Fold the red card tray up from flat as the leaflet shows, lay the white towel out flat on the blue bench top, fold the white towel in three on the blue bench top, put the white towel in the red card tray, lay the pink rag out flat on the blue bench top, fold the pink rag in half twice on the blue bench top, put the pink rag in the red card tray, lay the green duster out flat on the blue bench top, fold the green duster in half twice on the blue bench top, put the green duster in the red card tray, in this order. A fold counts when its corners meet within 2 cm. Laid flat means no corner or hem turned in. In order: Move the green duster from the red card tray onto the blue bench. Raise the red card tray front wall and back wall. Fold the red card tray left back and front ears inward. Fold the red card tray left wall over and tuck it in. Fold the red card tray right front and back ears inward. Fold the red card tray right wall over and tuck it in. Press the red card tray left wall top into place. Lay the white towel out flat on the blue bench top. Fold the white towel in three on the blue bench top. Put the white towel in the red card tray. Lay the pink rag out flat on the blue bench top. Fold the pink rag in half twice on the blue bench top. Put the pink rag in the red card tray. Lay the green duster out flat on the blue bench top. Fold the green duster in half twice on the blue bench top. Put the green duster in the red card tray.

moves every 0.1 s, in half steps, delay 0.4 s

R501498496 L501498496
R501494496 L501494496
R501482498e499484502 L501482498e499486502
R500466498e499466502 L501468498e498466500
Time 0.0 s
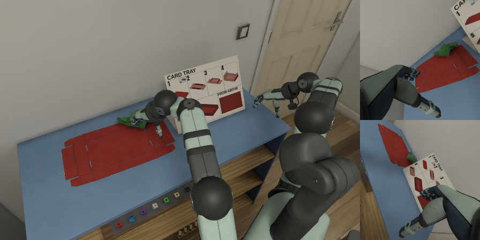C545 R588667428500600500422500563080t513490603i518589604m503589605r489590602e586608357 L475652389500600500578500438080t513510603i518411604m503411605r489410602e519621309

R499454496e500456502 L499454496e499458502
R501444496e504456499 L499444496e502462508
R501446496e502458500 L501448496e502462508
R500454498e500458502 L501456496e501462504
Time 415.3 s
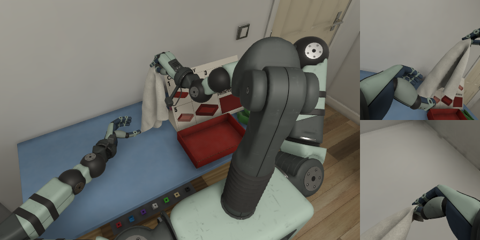C545 R479610420440550563466413536000t513532605i518542605m504539606r490538602e582580384 L464650391578521560560503420052t513493605i518429605m503428605r490427602e408634282

hold
hold
hold
hold
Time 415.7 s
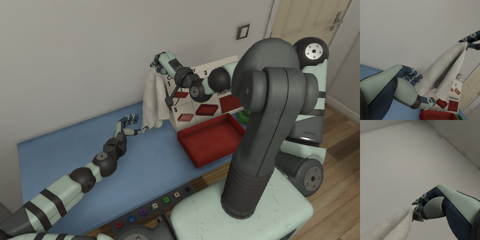C545 R479610420440550563466413536000t513532605i518542605m504539606r490538602e582580384 L467649392577517562563500422052t513493605i518428605m503428605r490427602e408634284

hold
hold
hold
hold
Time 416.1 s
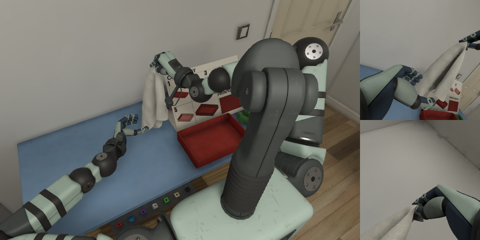C545 R479610421440550563466413536000t513532605i518542605m504539606r490538602e582580384 L467649392577518561562500422053t513493605i518428605m503428605r490427602e408634284

hold
hold
hold
hold
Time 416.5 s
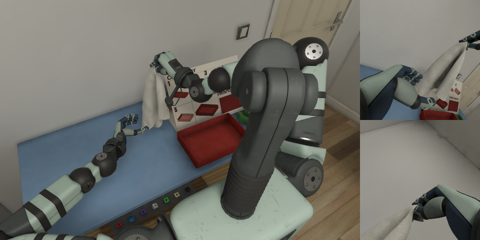C545 R479610420440550563466413536000t513532605i518542605m504539606r490538602e582580384 L467649392577518561562500422053t512493605i518428605m503428605r490427602e408634284

hold
hold
hold
hold
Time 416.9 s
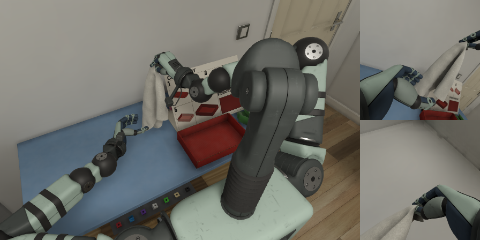C545 R479610421440550563466413536000t513532605i518542605m504539606r490538602e582580384 L467649392577518562562500422053t512493605i518428605m503428605r490427602e408634284

hold
hold
hold
L519502512t500499500i500501500m500501500r500501500
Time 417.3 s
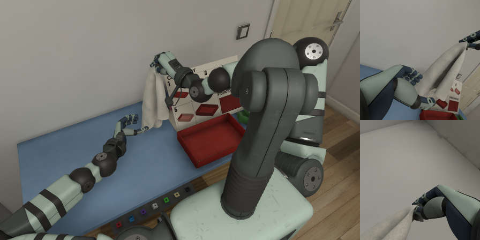C545 R479610421440550563466413536000t513532605i518542605m504539606r490538602e582580384 L467649392577518561562500422053t512493605i518428605m503428605r490427602e408634284

L535506524i500502500m500502500r500502500
L541508531t500496500m500501500
L540508529t501489500i500506500m500503500r500502500
L539508525t500499500i500501500m500501500
L537506524m500501500
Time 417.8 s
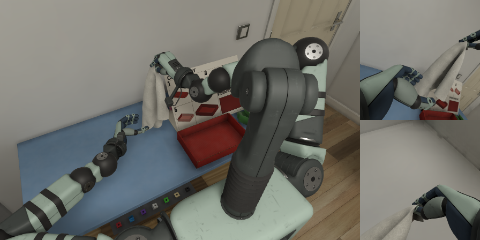C545 R479610420440550563466413536000t513532605i518542605m504539606r490538602e582580384 L469649394577518561562500422052t513493605i518428605m503428605r490427602e409635289

L534504520
L530504519
L528506520
L527506518
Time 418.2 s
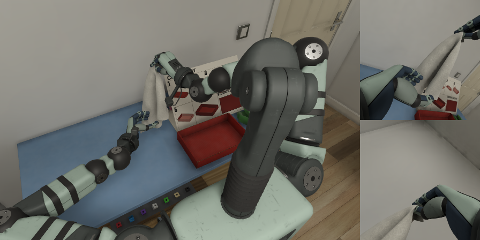C545 R479610421440550563466413536000t513532605i518542605m504539606r490538602e582580384 L477651400577518561562500422043t513487605i518432605m503430605r490429602e410636300

L517502510
hold
hold
hold
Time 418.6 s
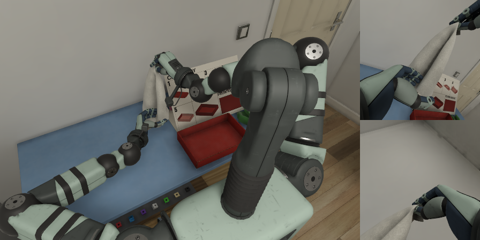C545 R479610421440550563466413536000t513532605i518542605m504539606r490538602e582580384 L484653405577518561562500422048t513491605i518431605m503430605r490430602e413637308

hold
hold
L500500498
hold
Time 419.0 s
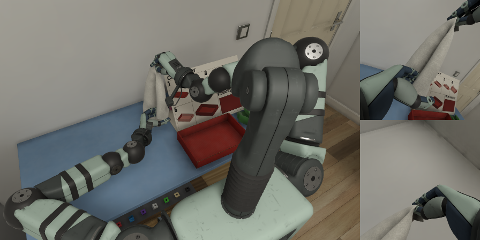C545 R479610421440550563466413536000t513532605i518542605m504539606r490538602e582580384 L485653406577518561562500422048t513491605i518431605m503430605r490430602e413637309

hold
L501498498
hold
hold
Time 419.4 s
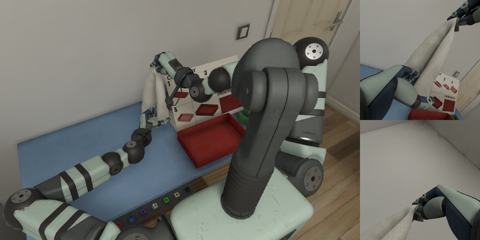C545 R479610421440550563466413536000t513532605i518542605m504539606r490538602e582580384 L485653406577518562562500422048t513491605i518431605m503430605r490430602e413637309

hold
hold
hold
hold
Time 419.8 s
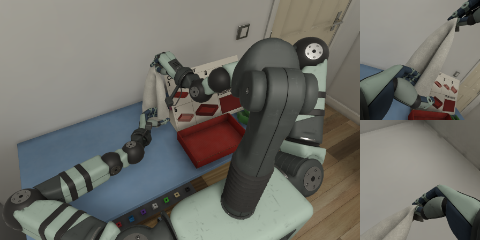C545 R479610421440550563466413536000t513532605i518542605m504539606r490538602e582580384 L485653406577518561562500422048t513491605i518431605m503430605r490430602e413637309

hold
hold
hold
hold
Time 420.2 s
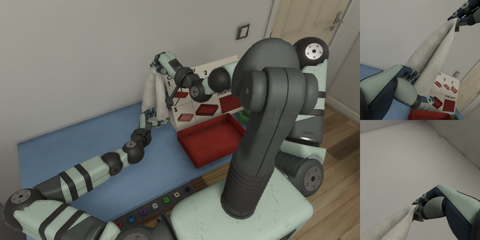C545 R479610421440550563466413536000t513532605i518542605m504539606r490538602e582580384 L485653406577518561562500422048t513491605i518431605m503430605r490430602e413637309

hold
hold
hold
hold
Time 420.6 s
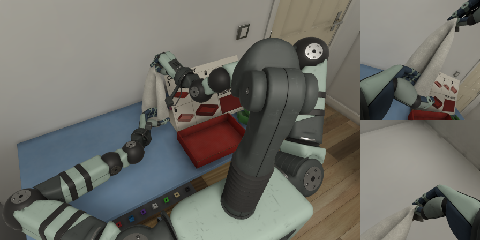C545 R479610421440550563466413536000t513532605i518542605m504539606r490538602e582580384 L485653406577518561562500422048t513491605i518431605m503430605r490430602e413637309

hold
hold
hold
hold
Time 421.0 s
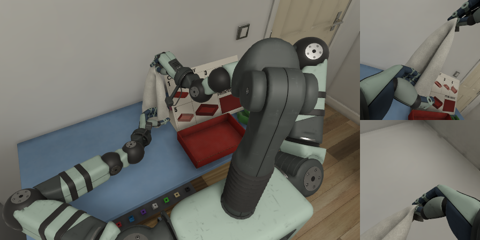C545 R479610421440550563466413536000t513532605i518542605m504539606r490538602e582580384 L485653406577518561562500422048t513491605i518431605m503430605r490430602e413637309

hold
hold
Lt500498500i500503500m500503500r500503500
Lt500495500i500505500m500505500r500505500
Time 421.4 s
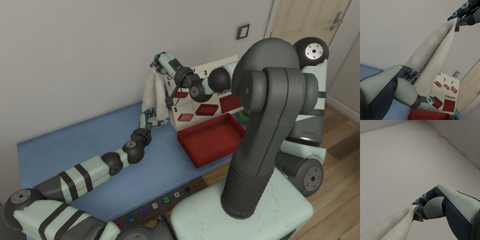C545 R479610421440550563466413536000t513532605i518542605m504539606r490538602e582580384 L485653406577518561562500422048t513491605i518431605m503430605r490430602e413637309

Li500505500m500505500r500505500
Lt500496500i500505500m500505500r500505500
Lt500496500i500505500m500505500r500505500
Lt500496500i500505500m500505500r500505500
Lt500496500i500505500m500505500r500505500
Lt500495500i500505500m500505500r500505500
Lt500495500i500505500m500505500r500505500
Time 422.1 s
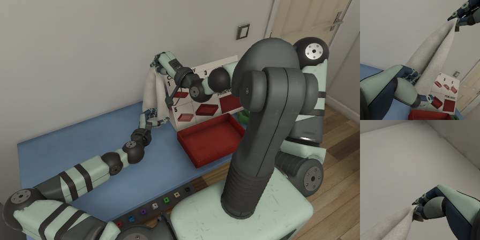C545 R479610421440550563466413536000t513532605i518542605m504539606r490538602e582580384 L485653406577518561562500422037t513486605i518437605m504436605r490436602e413637309

Lt500495500i500505500m500505500r500505500
Lt500495500i500505500m500506500r500505500
Lt500495500i500505500m500506500r500505500
Lt500495500i500505500m500506500r500505500
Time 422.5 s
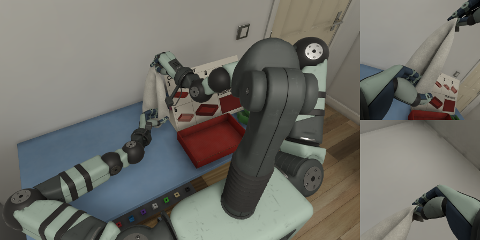C545 R479610421440550563466413536000t513532605i518542605m504539606r490538602e582580384 L485653406577518561562500422026t513481605i518443605m504442605r490442602e413637309

Lt500495500i500505500m500506500r500505500
Lt500495500i500505500m500506500r500505500
Lt500495500i500506500m500506500r500505500
Lt500494500i500506500m500506500r500505500
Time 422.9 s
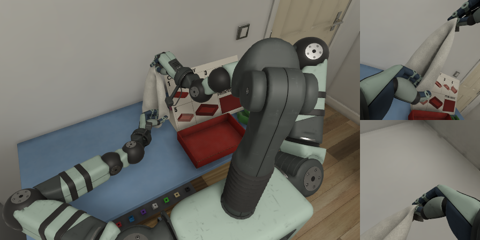C545 R479610421440550563466413536000t513532605i518542605m504539606r490538602e582580384 L485653406577518561562500422014t513476605i517449605m504449606r490448602e413637309

Lt500494499i500506499m500506499r500505500
Lt500494499i500506498m500505499r500505500
Lt500493499i500506498r500505500
Lt500493498i499505499m500502499r500505500
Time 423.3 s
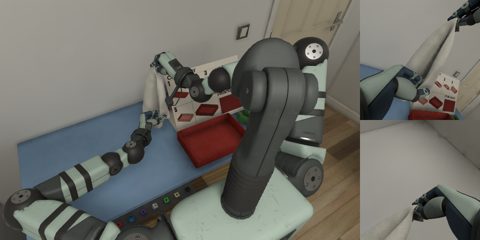C545 R479610421440550563466413536000t513532605i518542605m504539606r490538602e582580384 L485653406577518561562500422002t513470605i518454606m504456606r490454602e413637309

Lt502478490i498513494m501506496
Lt504464480i497522489m501511493
Lt506459474i498525486m501513492
hold
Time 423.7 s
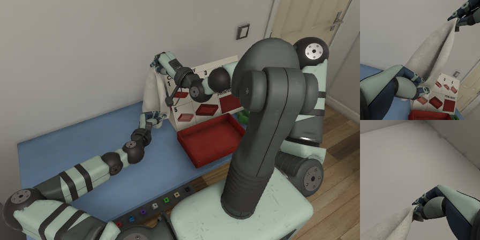C545 R479610421440550563466413536000t513532605i518542605m504539606r490538602e582580384 L485653406577518561562500422000t513469605i518456606m503460606r490459603e413637309

hold
hold
hold
hold
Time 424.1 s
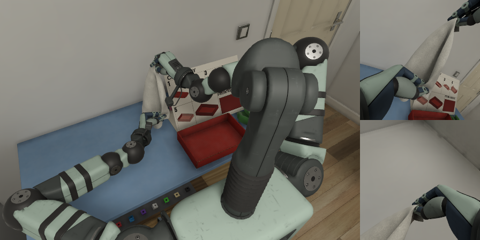C545 R479610421440550563466413536000t513532605i518542605m504539606r490538602e582580384 L484653406577518561562500422000t513467605i518457606m504461605r490462602e413637309

hold
hold
hold
hold
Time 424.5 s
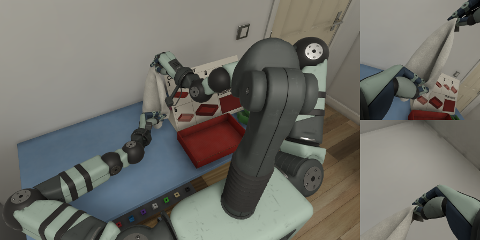C545 R479610421440550563466413536000t513532605i518542605m504539606r490538602e582580384 L485653406577518561562500422000t513467605i518457606m504461605r490462602e413637309

hold
hold
hold
hold
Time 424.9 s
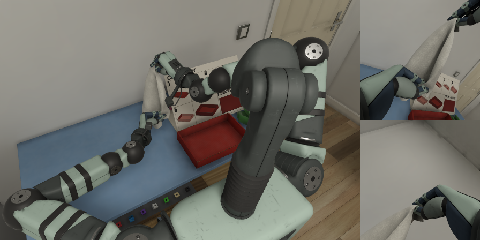C545 R479610421440550563466413536000t513532605i518542605m504539606r490538602e582580384 L485653406577518561562500422000t513467605i518457606m504461605r490462602e413637309

hold
hold
hold
hold
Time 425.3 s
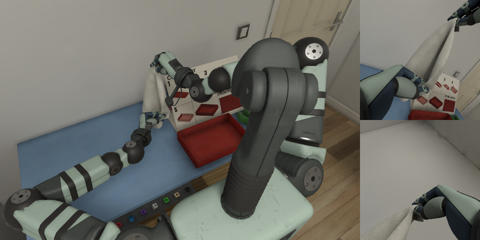C545 R479610421440550563466413536000t513532605i518542605m504539606r490538602e582580384 L485653406577518561562500422000t513467605i518457606m504461605r490462602e413637309

hold
hold
hold
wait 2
R500500502496502501500 L492498500499500504500
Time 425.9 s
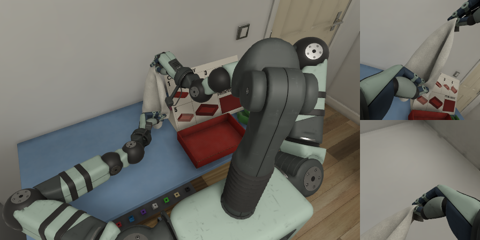C545 R479610421440550563466413536000t513532605i518542605m504539606r490538602e582580384 L485653406577518561562500422000t513467605i518457606m504461605r490462602e413637309

R500502506491504504500 L482496501499502511500
R499504511487504505500i496475486 L477496500499502513500
R500504515485504506500 L475498500499500513500e494492485
R501506514485506506500 L472498503498500515500
R501508514485506506500 L472496503496500517500
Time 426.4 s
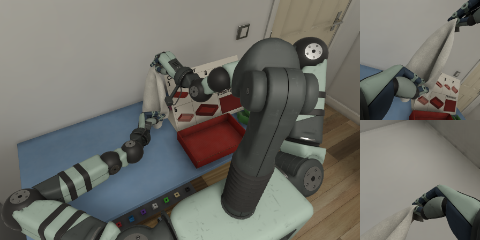C545 R479610422440551562468414540000t513532605i518542605m504539606r490538602e581580385 L482653406577521561562502422000t513467605i518457606m504461605r490462602e413635307

R501508514484506508500 L472494503497502519500
R502510516482506509500 L470492505497502519500
R500510516479508507500 L468490506497500519500
R498512517479508507500 L467490506497500521500
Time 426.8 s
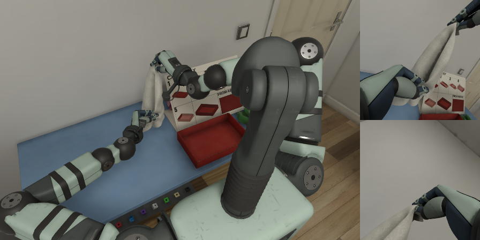C545 R479612425440555558473418550000t513532605i518542605m504539606r490538602e580581386 L476653407574530560561507421000t513467605i518457606m504462605r490462602e412632304

R498514517480508509500 L464490505496502524500
R498516517480508509500 L462490505496502524500
R499518519477508508500 L463488507498500523500
R499516519478508510500 L463486509497500521500
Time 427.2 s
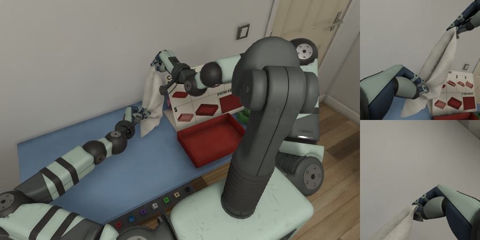C545 R478615429440560552481425564000t513532605i518542605m504539606r490538602e577582388 L469652409569542559559515421000t513467605i518457606m504462605r490462602e411627302

R498518517478508510500 L466486511496502524500
R496520516478508510500 L466486511496502524500
R496518516475508508500 L466486511496500524500
R496516516475508508500 L466486513496500524500e504488509
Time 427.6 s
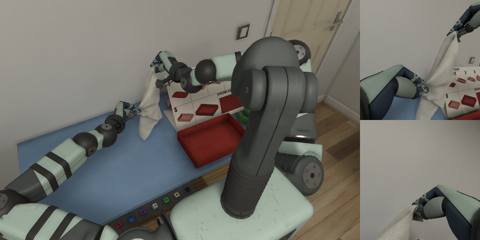C545 R477619433438564545490436576000t513532605i518542605m504539606r490538602e575585390 L459650411561555557555522420000t513467605i518457606m504462605r490462602e411622301

R494518516478508510500 L467484515496502524500
R494520516478508510500 L467484515496502524500
R494522516478508510500 L467486517496500524500
R495520514478508510500 L471488516498500523500
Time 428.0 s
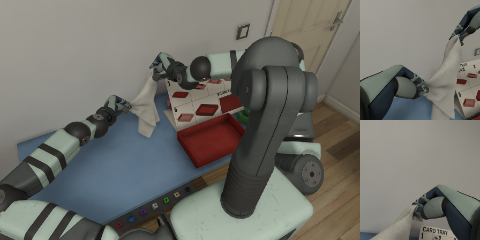C545 R475624437436568537499451587000t513533605i518542605m504539606r490538602e572587392 L451647414550567554550529418000t513467605i518457606m504462605r490462602e412618301

R495518514479506507500 L472486513497502521500
R495518512479506507500 L474486511497502521500
R494520510482508509500 L476486510497500521500
R494520510482508509500 L478486512497500519500
